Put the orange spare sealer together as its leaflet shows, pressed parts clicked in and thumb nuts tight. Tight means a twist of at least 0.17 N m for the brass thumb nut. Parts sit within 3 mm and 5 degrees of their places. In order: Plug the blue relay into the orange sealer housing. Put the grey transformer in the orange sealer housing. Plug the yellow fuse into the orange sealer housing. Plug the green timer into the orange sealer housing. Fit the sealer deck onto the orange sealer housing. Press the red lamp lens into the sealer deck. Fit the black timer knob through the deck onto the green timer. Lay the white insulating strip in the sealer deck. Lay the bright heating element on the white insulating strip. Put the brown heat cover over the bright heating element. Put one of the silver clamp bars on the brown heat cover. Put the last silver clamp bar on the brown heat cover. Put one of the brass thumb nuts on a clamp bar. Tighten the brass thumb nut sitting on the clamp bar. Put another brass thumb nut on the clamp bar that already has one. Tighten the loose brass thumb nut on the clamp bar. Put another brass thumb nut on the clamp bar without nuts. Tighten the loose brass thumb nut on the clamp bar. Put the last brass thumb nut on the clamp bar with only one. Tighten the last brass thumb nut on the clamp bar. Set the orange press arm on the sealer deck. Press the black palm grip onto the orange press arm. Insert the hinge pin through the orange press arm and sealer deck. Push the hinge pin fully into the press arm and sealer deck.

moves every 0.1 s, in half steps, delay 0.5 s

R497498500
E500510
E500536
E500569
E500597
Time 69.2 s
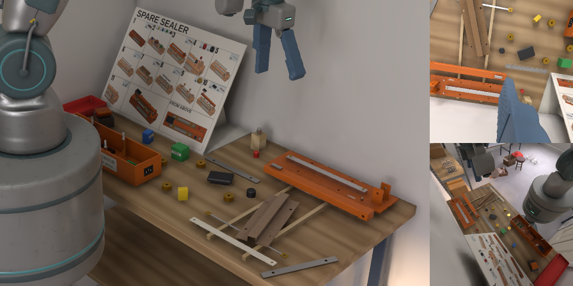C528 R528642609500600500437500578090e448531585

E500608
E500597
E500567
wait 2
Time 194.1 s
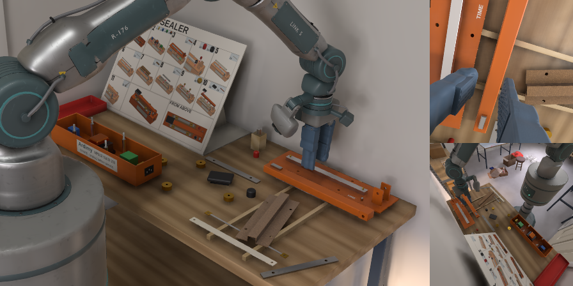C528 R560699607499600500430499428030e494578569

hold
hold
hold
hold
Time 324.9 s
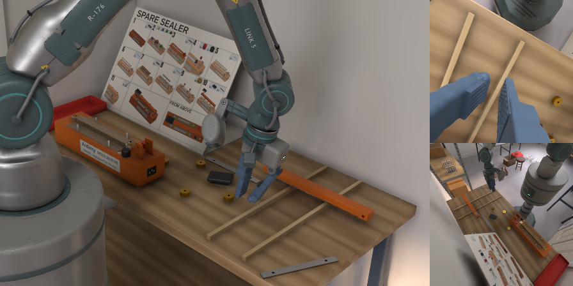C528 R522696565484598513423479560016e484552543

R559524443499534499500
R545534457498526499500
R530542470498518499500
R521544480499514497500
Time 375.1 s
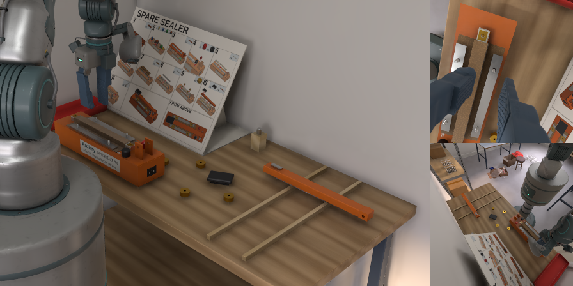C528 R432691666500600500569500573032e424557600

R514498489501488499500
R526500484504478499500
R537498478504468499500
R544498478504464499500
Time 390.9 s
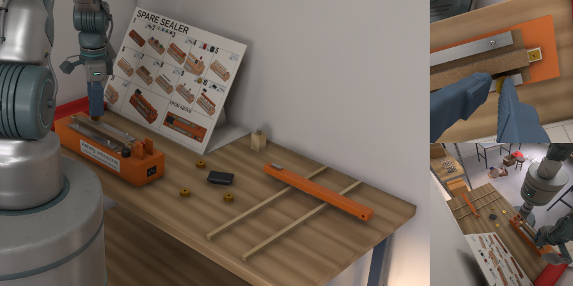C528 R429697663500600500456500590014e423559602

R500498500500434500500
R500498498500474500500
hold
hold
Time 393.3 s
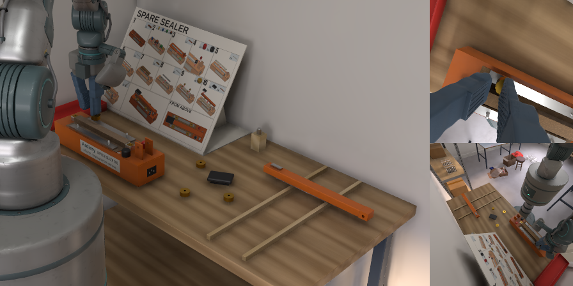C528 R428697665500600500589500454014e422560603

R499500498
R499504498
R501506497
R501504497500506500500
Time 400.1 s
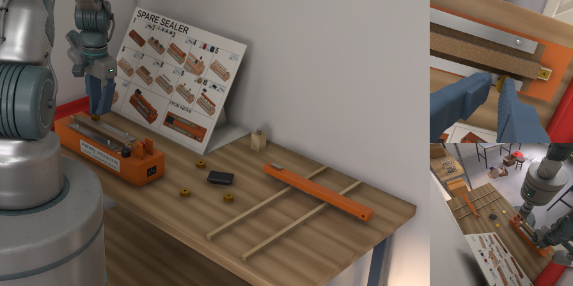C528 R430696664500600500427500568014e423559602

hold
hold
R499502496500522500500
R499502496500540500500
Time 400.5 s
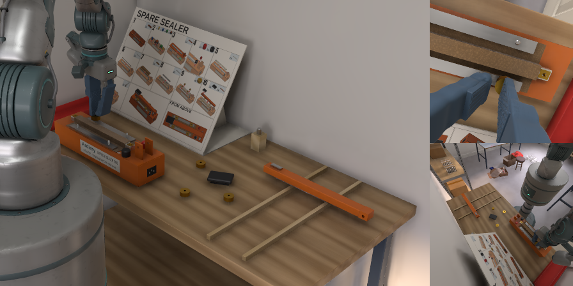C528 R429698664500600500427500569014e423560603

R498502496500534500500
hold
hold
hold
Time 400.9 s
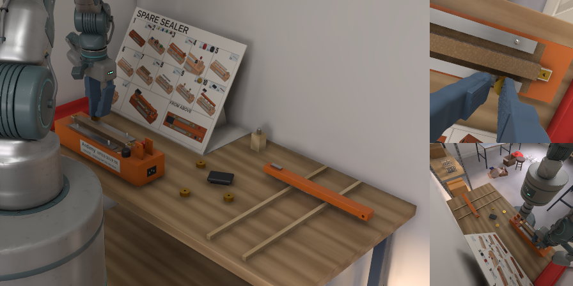C528 R429698664500600500428500570014e423560603

R499502494500522500500
R499502494500540500500
R499502494500534500500
hold
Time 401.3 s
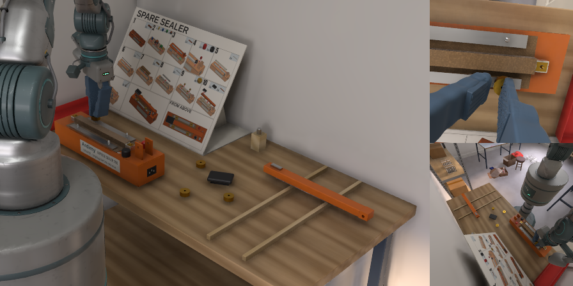C528 R429698664500600500443500582014e423560603

hold
hold
R498502495500522500500
R498502495500544500500
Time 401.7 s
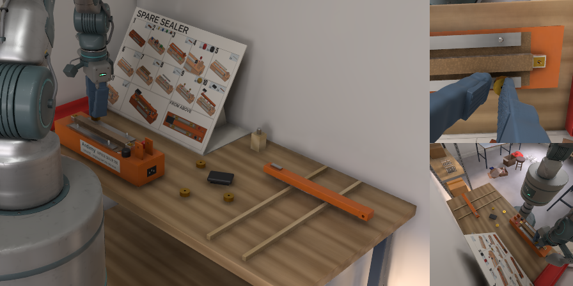C528 R429698664500600501459499591014e423560603

R498502495500554500500
R497502495498550499500
R499502496498532500500
hold
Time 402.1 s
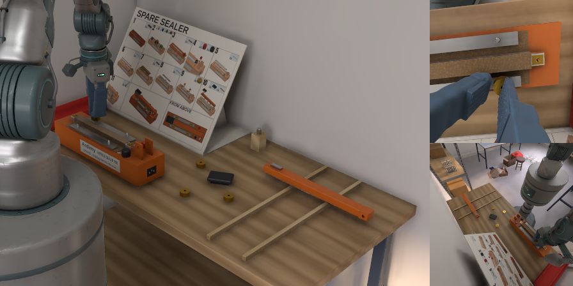C528 R429698664500600501465499594014e423560603

hold
R500508496
R500512496
hold
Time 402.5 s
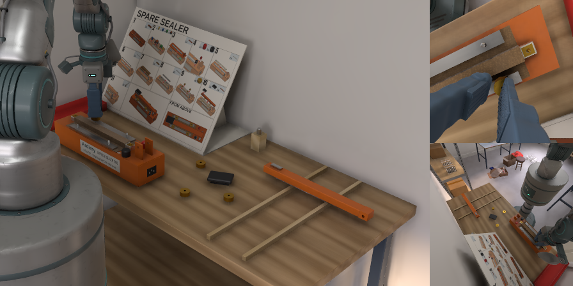C528 R429698664500600500496500600014e423560603

hold
R498514496500522500500
R498512496500542500500
R498512496500534500500
hold
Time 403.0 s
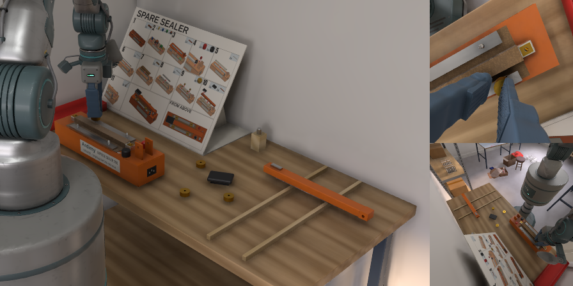C528 R429698664500600500497500600014e423560603

hold
hold
R500512498498524502500
R500512498498542502500
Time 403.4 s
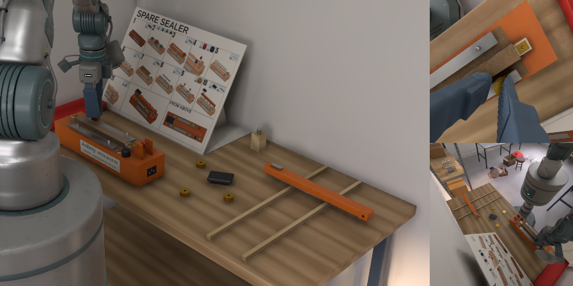C528 R428698664500600501515499599014e423560603

R500512498500534500500
hold
hold
hold
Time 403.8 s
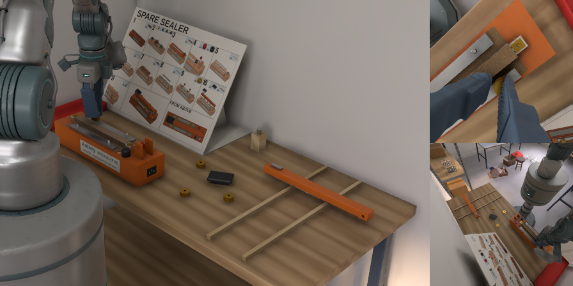C528 R428698664500600501518499598014e423560603

R499512498500524500500
R499512498500548500500
R497512499500568500500
R497512499500580500500
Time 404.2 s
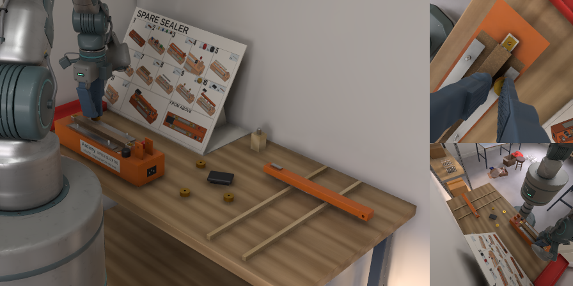C528 R428698664500600500536500593014e423560603

R497512500500586500500
R499512499500584503500
R500512500500574503500
R500512500500562500500
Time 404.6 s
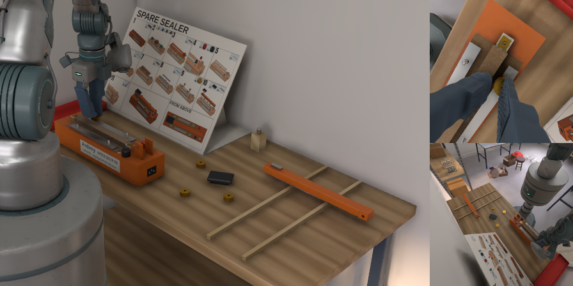C528 R428698664500600500555500583014e422560603

R500512500500538500500
hold
hold
R500502498
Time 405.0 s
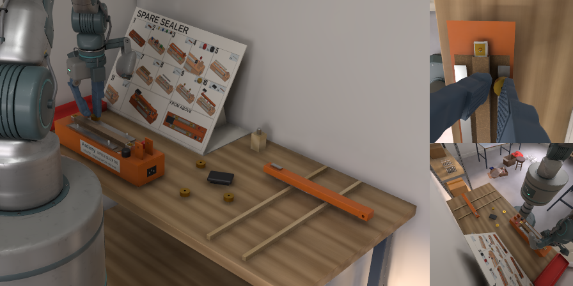C528 R428698664500600500592500539014e423561603

R500492498500496500500
R500490498500470500500
R499490494502440500500
R500494492502414501500
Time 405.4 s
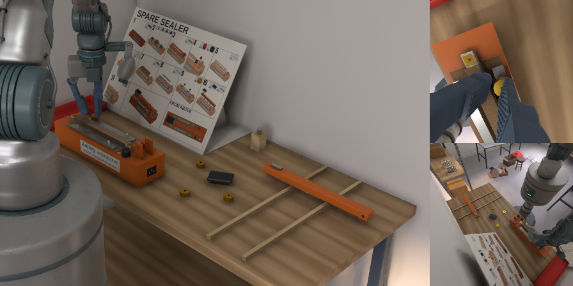C528 R428698664500600500599500517014e422561603

R502496494500398500500
R502498497500392500500
R503498497500390500500
R502496496502390499500
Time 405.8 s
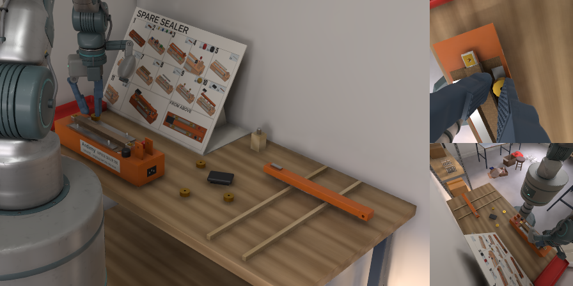C528 R428697665500600500595500531014e422560603

R503496496502390499500
R501498496500390500500
R502498496500392500500
R502498498500392500500
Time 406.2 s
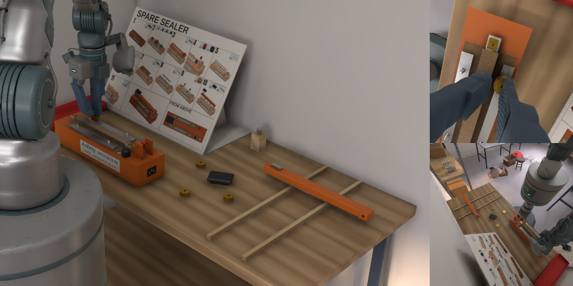C528 R428697664500600500551500586014e423560603

R503496499500390500500
R503498499500390500500
R501498501501390501500
R500498500500392500500
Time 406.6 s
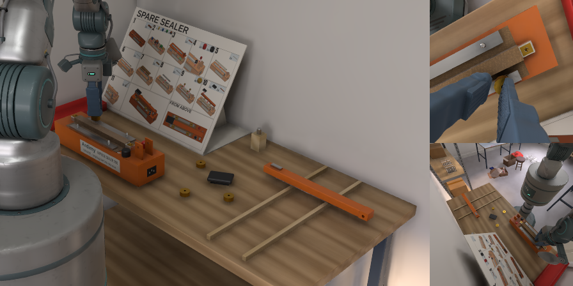C528 R429697664500600500475500597014e423559602

R500496500500398500500
R500496498500434500500
hold
hold
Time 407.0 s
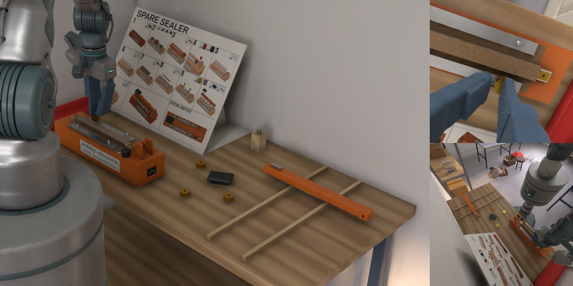C528 R429697664500600500414500551014e423560602

R500498498500500500500
hold
hold
R498496498500458500500
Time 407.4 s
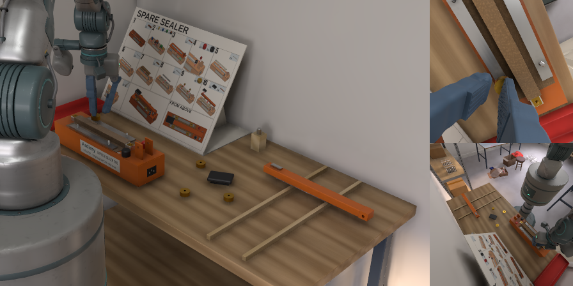C528 R429697664500600500400500495014e423560603

R498496500500414500500
R498496502500392500500
R498498499500390500500
R498498499500390500500
R497498497500390500500
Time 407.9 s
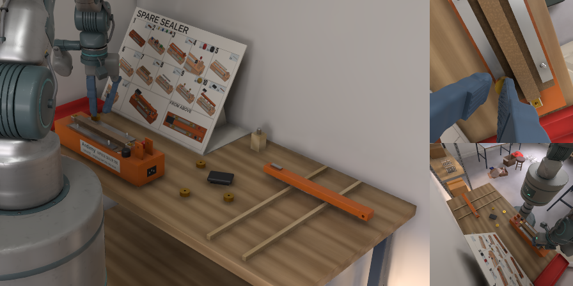C528 R430697664500600500400500492014e423560603

R497498500500390500500
R497498497500390500500
R497496497502392500500
R498496496502392500500
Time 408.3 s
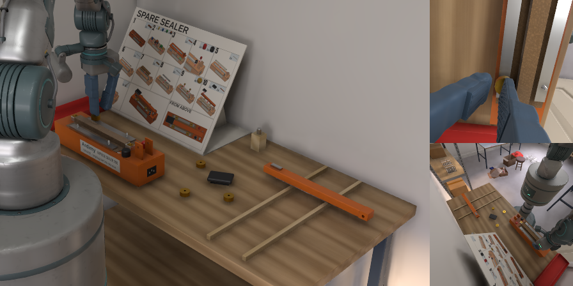C528 R429697665500600500433500425014e423560603

R498496498500390500500
R497498497500392500500
R498498496500404500500
R500498494500422500500
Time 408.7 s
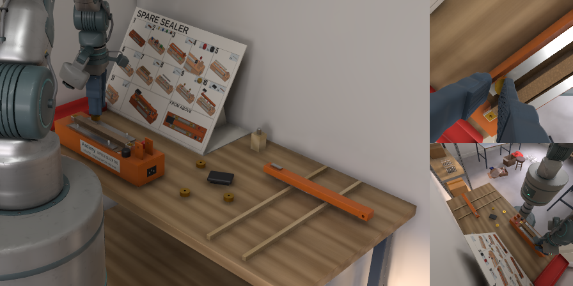C528 R428697665500600500506500400014e423560603

R499496496502454499500
R500496496502482499500
hold
hold
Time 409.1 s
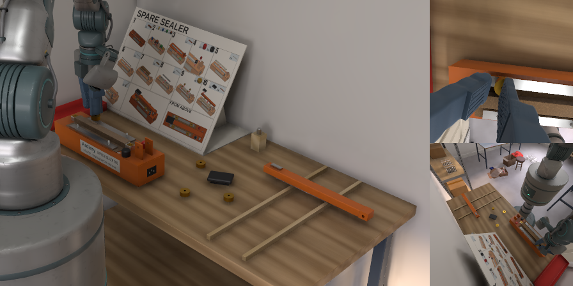C528 R428697665500600500568500426014e422560603

R500502500
R499508498
R499512498
R500512496
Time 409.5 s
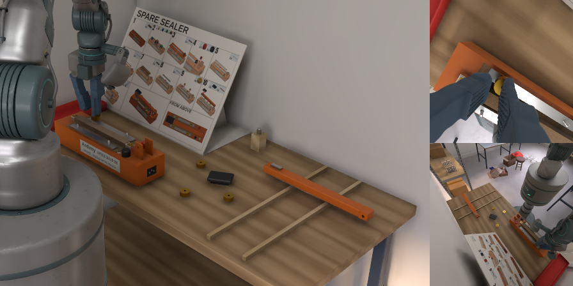C528 R428697665500600500590500457014e422560603

R500514496
hold
hold
R501514497498530501500
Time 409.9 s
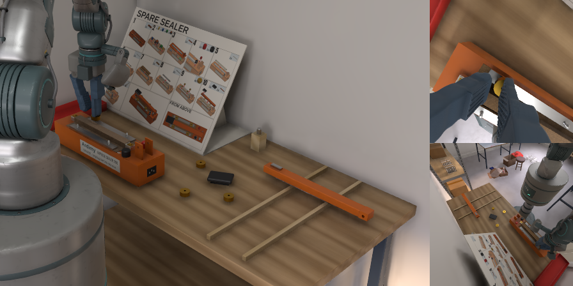C528 R428698665500600500590500456014e422560603

R501514497498562501500
R502514499500588500500
R502514499500600500500
R501514499501606501500
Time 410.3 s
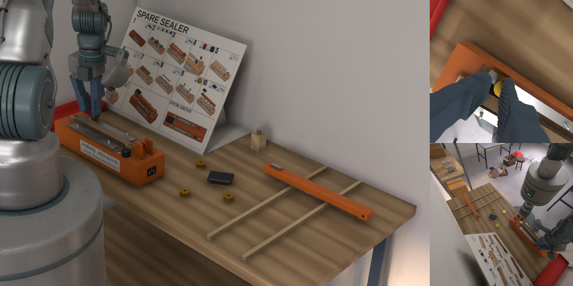C528 R428698665500600501590500456014e422561604

R501514498502608501500
R503514499502608501500
R502514498500608500500
R502514498500608500500
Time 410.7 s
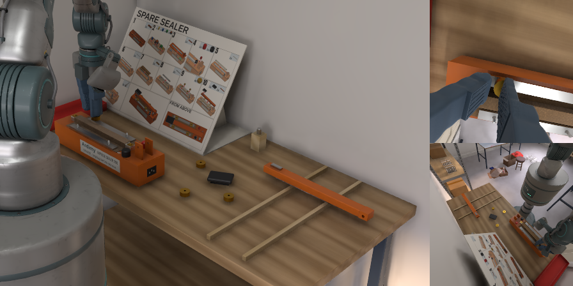C528 R428698665500600500554500416014e422561604

R502514498500608500500
R501514497502608499500
R501514497502608499500
R501514496503608500500
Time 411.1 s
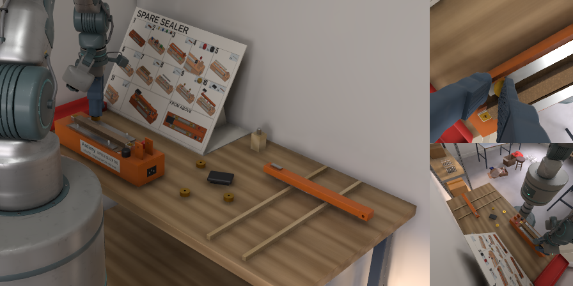C528 R429698665500600500481500402014e423561604

R501516496502606501500
R501516498500596500500
R500516498500578500500
R500516498500548498500
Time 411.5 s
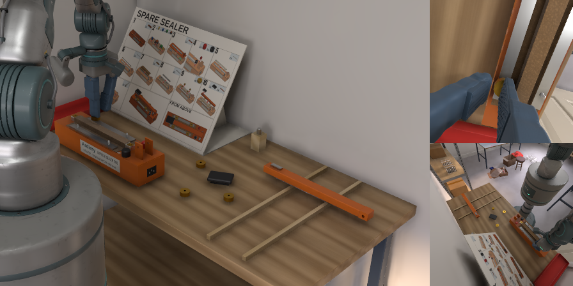C528 R429698665500600500418500443014e423561604

hold
hold
hold
R500516498502530500500
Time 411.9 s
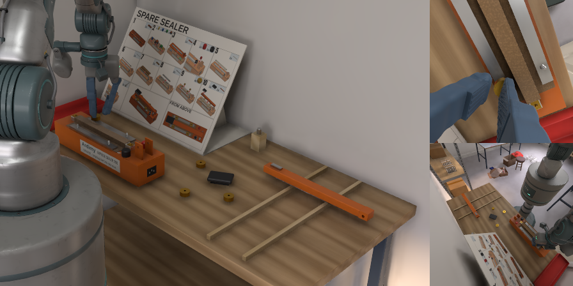C528 R429698664499600500400499506014e423561604

R500516498502562500500
R500516498500588500500
R499516496500600500500
R501516497500606500500
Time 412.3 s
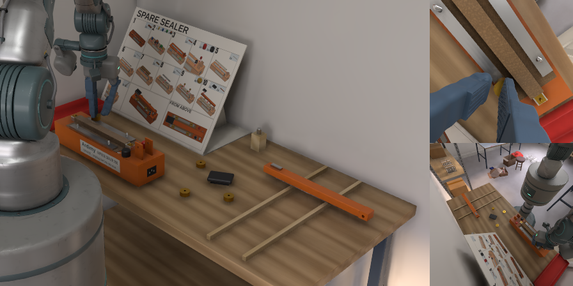C528 R429698664500600500401500514014e423561604

R500516497500608500500
R500516497498608499500
R499516497498608499500
R499516497500608500500
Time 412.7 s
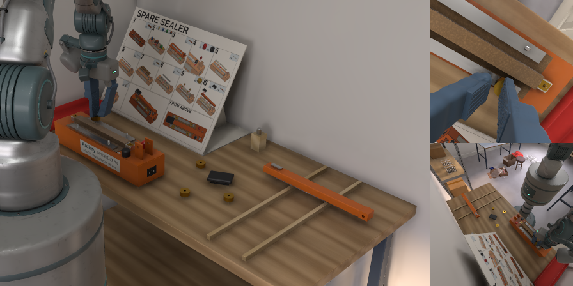C528 R429698664499600500417499556014e423561603

R498516498500608500500
R500516498500608500500
R499516498500608500500
R499516498500608500500
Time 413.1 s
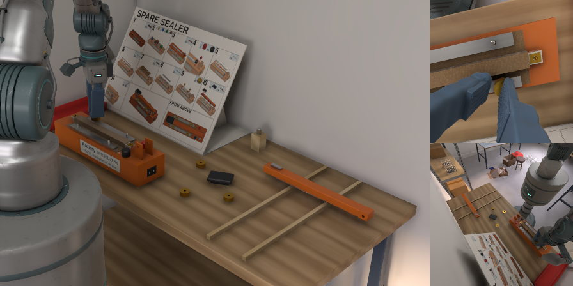C528 R428698664500600500488500599014e423561603

R500516500498606501500
R501516499499594501500
R501516498500578500500
R501516498500548500500
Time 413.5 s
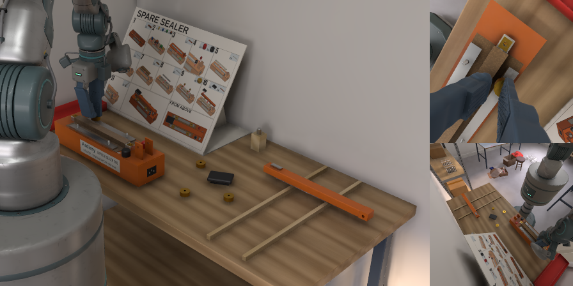C528 R428698664500600501553500585014e423561603

hold
hold
hold
R501504496
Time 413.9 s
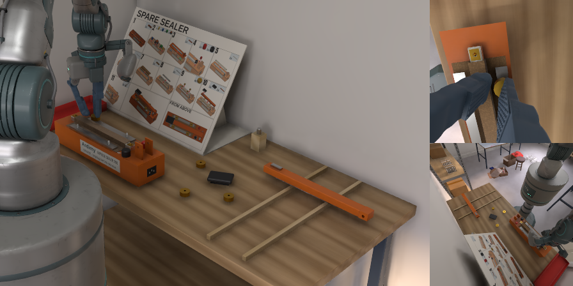C528 R428698664500600500597500525014e422561604

R501494496500494500500
R501492496500456500500
R501492494500414500500
R502494492502392501500
R501496494502388501500
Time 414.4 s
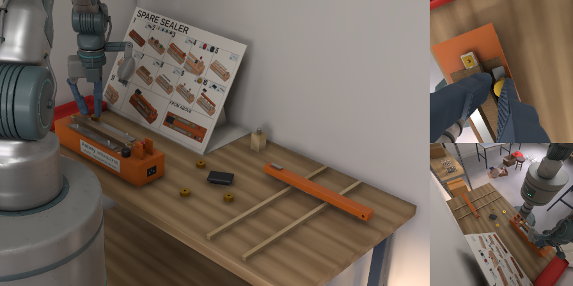C528 R428698664500600500599500517014e422561604

R501498496500386500500
R502498496502386499500
R503498496502388499500
R503496497500388500500
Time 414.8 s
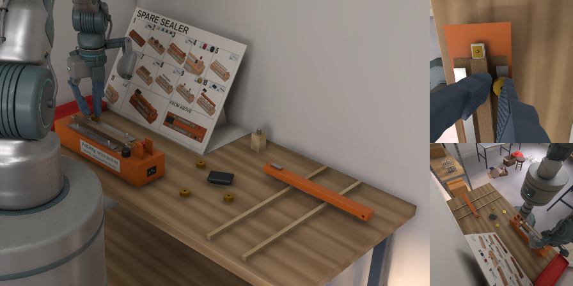C528 R428698664500600500578500562014e423560603

R504498498500388500500
R502498498500388500500
R503498499500388500500
R500498500500388500500
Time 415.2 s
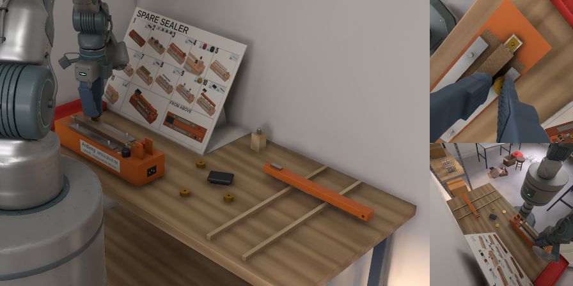C528 R429698664500600500509500600014e423560603

R501498499501388501500
R502498499501386502500
R503496501500386500500
R500498502500388500500
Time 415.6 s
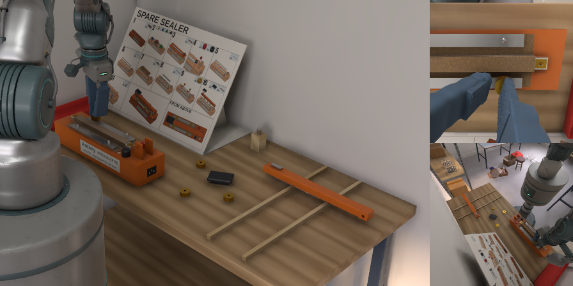C528 R429698664500600500434500575014e423560603

R498498500500388500500
R498498500500388500500
R498496499500388500500
R496498500500388500500
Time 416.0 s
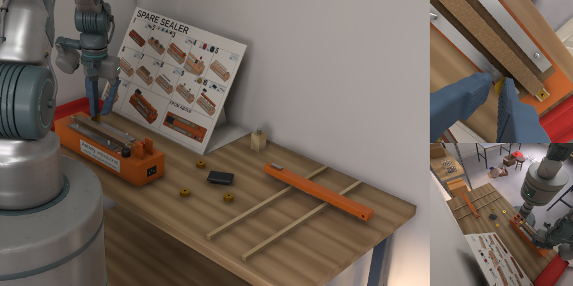C528 R430698664500600500400500504014e423560603

R496498499501388499500
R496498498502388499500
R497496497500388500500
R497498496500388500500
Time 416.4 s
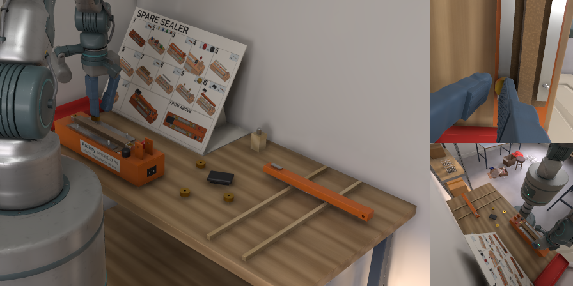C528 R429698665500600500422500438014e423560603

R498498498500386500500
R497498495500386500500
R498496495500388500500
R499498494500396500500
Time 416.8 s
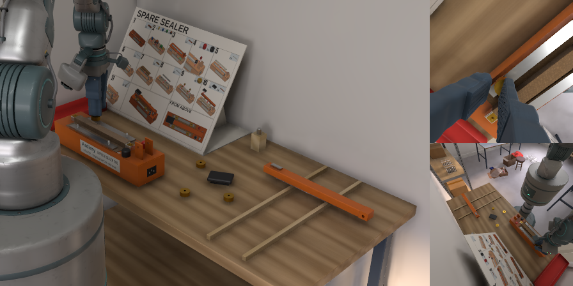C528 R428698665500600500500500400014e423560603

R500508497501432499500
R499518498502480499500
R499516498500542500500
R500516500498588501500
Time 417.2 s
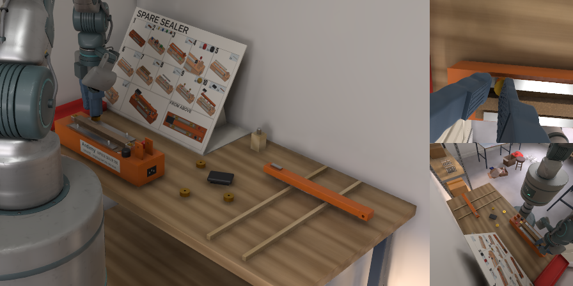C528 R428698665500600500573500432014e422560603

R502516499500610500500
R501516499501614501500
R501516498502616501500
R501516498500616500500
